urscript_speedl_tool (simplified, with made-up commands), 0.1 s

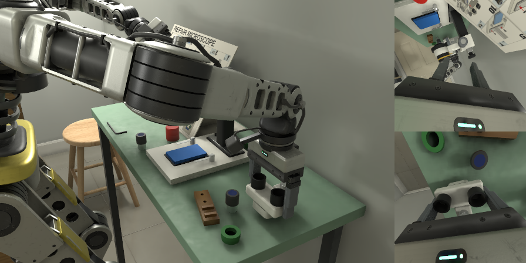R 143 443 593, 0 100 -1, -47 0 88, 96. L -69 253 946, 66 41 -63, 72 -57 39, 50. Base. Camera 484, 0 44 90, 100 1 0

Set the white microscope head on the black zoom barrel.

right: speedl(in_tool([0.001, 0.008, -0.153, 0.00, 0.00, 0.00]), a=5)
right: rq_move(57)
left: speedl(in_tool([0.000, 0.000, 0.000, 0.00, 0.00, 0.00]), a=5)
left: rq_move(140)
set_base([0.000, 0.000, 0.00])
